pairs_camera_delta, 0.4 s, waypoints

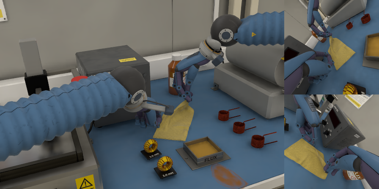R 147 9 897, 6 90 43, -91 -13 39, 0, tips 12 41 144, 22 39 141, 6 50 145, -11 42 138. L 19 121 805, 6 88 47, -27 47 -84, 0, tips 35 -90 107, 30 -117 142, 6 -31 68, -9 -29 62. Camera 463, -5 -90 -43

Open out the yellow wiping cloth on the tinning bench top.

R: position x=+28 y=-28 z=+22 rotation rx=+7.0 ry=+5.8 rz=-0.4 thumb thumb_x=+4 thumb_y=+18 thumb_z=-3 index index_x=-3 index_y=-8 index_z=-4 middle middle_x=+0 middle_y=-11 middle_z=-5 ring ring_x=+0 ring_y=+0 ring_z=+0 | L: position x=+0 y=+4 z=+1 rotation rx=-1.1 ry=-0.2 rz=+0.5 thumb thumb_x=+0 thumb_y=+0 thumb_z=+0 index index_x=-1 index_y=+5 index_z=+3 middle middle_x=+0 middle_y=+1 middle_z=+0 ring ring_x=+0 ring_y=+0 ring_z=+0
